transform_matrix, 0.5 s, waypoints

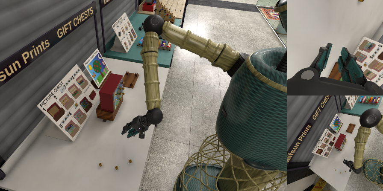R 671 -52 85, 61 -15 -78, 78 -8 62, 30. Base. Camera 621 647 987, -3 -75 -66, -100 0 5
matrix: 0.157 0.778 0.608 0.671 0.985 -0.080 -0.153 -0.052 -0.070 0.623 -0.779 0.085; gripper: 0.030
base: 0.000 0.000 0.000

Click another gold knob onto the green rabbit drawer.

matrix: 0.194 0.977 0.091 0.647 0.981 -0.191 -0.041 0.080 -0.023 0.097 -0.995 0.061
